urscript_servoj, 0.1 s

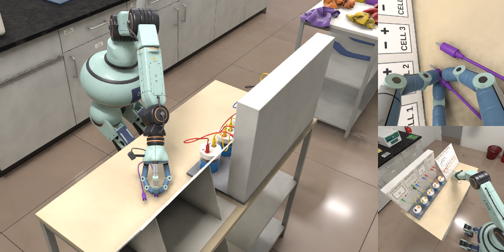R joints 44 51 78 -108 6 -57, 487 -579 13, 38 -62 -69, -36 59 -73, 8, tips 0 -11 143, 12 3 144, -12 3 144. Torso joints 205. Base. Camera 994 -1332 984, -36 70 -61, 88 48 2
servoj([0.7744, 0.8934, 1.3657, -1.8807, 0.0992, -0.9901])
rq_move(241)
set_thumb([0.000, -0.011, 0.143])
set_index([0.012, 0.003, 0.144])
set_middle([-0.012, 0.003, 0.144])
set_torso([0.205])
set_base([0.000, 0.000, 0.0000])

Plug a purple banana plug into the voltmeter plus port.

servoj([0.7745, 0.8976, 1.3605, -1.8641, 0.0979, -1.0067])
rq_move(254)
set_thumb([0.000, -0.010, 0.143])
set_index([0.004, 0.002, 0.141])
set_middle([-0.005, 0.003, 0.141])
